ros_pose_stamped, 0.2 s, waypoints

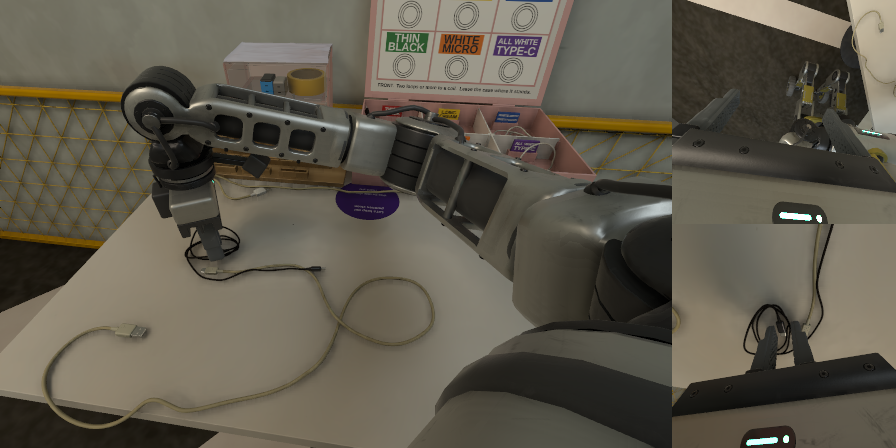R 471 -127 25, 0 0 -100, -95 32 0, 19. L 234 330 411, 0 0 -100, 0 -100 0, 110. Base. Head -40 42. Camera 104 -54 363, 57 -48 -67, -64 -77 0
right_pose: {position: {x: 0.4707, y: -0.1270, z: 0.0247}, orientation: {x: -0.583, y: 0.812, z: 0.000, w: 0.001}}
right_gripper: {position: 0.0193}
left_pose: {position: {x: 0.2336, y: 0.3297, z: 0.4115}, orientation: {x: 1.000, y: 0.001, z: 0.001, w: 0.001}}
left_gripper: {position: 0.1100}
base: {forward: 0.0000, left: 0.0000, turn_left: 0.000}
head: {pan: -0.696, tilt: 0.733}

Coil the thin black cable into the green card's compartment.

right_pose: {position: {x: 0.4704, y: -0.1274, z: 0.0381}, orientation: {x: -0.732, y: 0.681, z: 0.000, w: 0.001}}
right_gripper: {position: 0.0593}
left_pose: {position: {x: 0.2336, y: 0.3297, z: 0.4113}, orientation: {x: 1.000, y: 0.001, z: 0.001, w: 0.001}}
